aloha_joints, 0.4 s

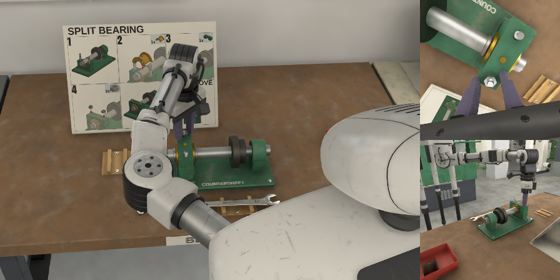R joints -35 94 88 71 -93 -94 119, 864 -10 996, 0 0 -100, -42 91 0, 31. Torso joints 687. Camera -80 343 1908, 67 -30 -68, -39 -92 3
[-0.606, 1.645, 1.531, 1.241, -1.628, -1.634, 2.070, 0.28, 0.687]

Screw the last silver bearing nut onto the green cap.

[-0.605, 1.651, 1.525, 1.239, -1.631, -1.641, 2.071, 0.25, 0.687]
